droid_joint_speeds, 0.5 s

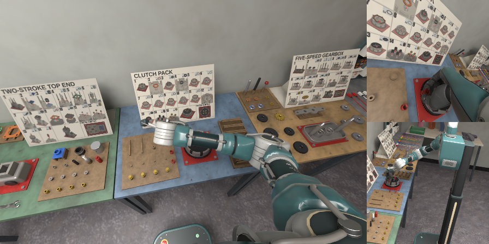R joints 44 28 -72 105 13 -103 102, 499 -63 908, 1 0 -100, 79 -61 0, 5, tips 14 32 124, 16 59 126, 6 44 68, -10 41 61, -21 40 55. Torso joints 815. Base. Head -11 53. Camera 126 -17 1528, 59 -11 -80, -19 -98 0

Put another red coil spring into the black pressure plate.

[-0.05, 0.29, 0.14, 0.07, 0.08, 0.03, 0.06, 1.00, 0.000, 0.000, 0.000, 0.000, 0.000, 0.000, 0.000, 0.000, 0.000, 0.000, 0.000, 0.000, 0.000, 0.000, 0.000, 0.000, 0.000, 0.000, 0.000, 0.00, 0.00]
